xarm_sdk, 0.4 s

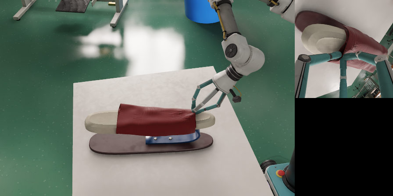R 546 -24 166, 61 -8 -79, 78 -10 62, 1, tips 0 -13 200, 4 2 195, -3 0 195. Base. Camera 824 988 1142, -8 -75 -66, -99 14 -5
arm.set_servo_cartesian([545.6, -24.3, 166.4, 141.9, 0.2, 82.5])
arm.set_gripper_position(5)
arm.move_thumb(0.0, -12.7, 200.4)
arm.move_index(4.2, 1.6, 194.6)
arm.move_middle(-3.5, 0.4, 194.5)
base.move(0.0, 0.0, 0.0)

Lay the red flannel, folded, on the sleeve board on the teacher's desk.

arm.set_servo_cartesian([545.7, -24.4, 176.8, 141.9, 0.2, 82.5])
arm.set_gripper_position(3)
arm.move_thumb(0.0, -8.2, 199.4)
arm.move_index(-4.8, -2.2, 190.6)
arm.move_middle(5.5, -3.1, 191.1)
